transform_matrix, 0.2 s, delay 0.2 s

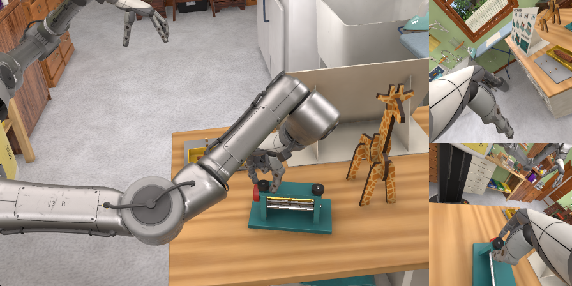R 704 -125 112, -3 1 -100, -58 81 2, 19, tips 14 26 134, 16 75 136, 7 47 79, -11 44 71. L 490 464 266, 0 0 -100, -100 0 0, 104, tips 9 10 133, 25 -112 135, 6 -113 135, -11 -113 131. Camera 510 -903 758, 10 83 -55, 98 -17 -8
right matrix: -0.813 -0.581 -0.030 0.704 -0.582 0.813 0.008 -0.125 0.019 0.024 -1.000 0.112; gripper: 0.019; thumb: 0.014 0.026 0.134; index: 0.016 0.075 0.136; middle: 0.007 0.047 0.079; ring: -0.011 0.044 0.071
left matrix: 0.000 -1.000 -0.002 0.490 -1.000 0.000 -0.002 0.464 0.002 0.002 -1.000 0.266; gripper: 0.104; thumb: 0.009 0.010 0.133; index: 0.025 -0.112 0.135; middle: 0.006 -0.113 0.135; ring: -0.011 -0.113 0.131

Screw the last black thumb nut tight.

right matrix: -0.814 -0.581 -0.029 0.704 -0.581 0.814 0.006 -0.125 0.020 0.021 -1.000 0.112; gripper: 0.010; thumb: 0.016 0.032 0.134; index: 0.017 0.068 0.136; ring: -0.011 0.044 0.070
left matrix: 0.000 -1.000 -0.003 0.490 -1.000 0.000 -0.003 0.464 0.003 0.003 -1.000 0.266
